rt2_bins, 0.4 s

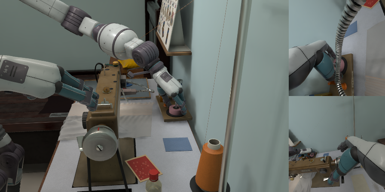R 552 -452 306, 12 70 -71, 98 -18 0, 119, tips 21 -14 152, 30 130 154, 6 130 155. L 846 15 40, 29 19 -94, -63 77 -4, 42, tips 20 -15 153, 21 -100 155, 9 -54 83. Base. Camera 750 -984 547, -3 91 -41, 100 3 -2

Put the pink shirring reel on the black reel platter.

0 128 128 128 128 128 128 0 128 128 128 128 128 128 128 128 128 128 128 129 128 128 128 162 128 127 128 128 129 128 128 128 133 128 128 128
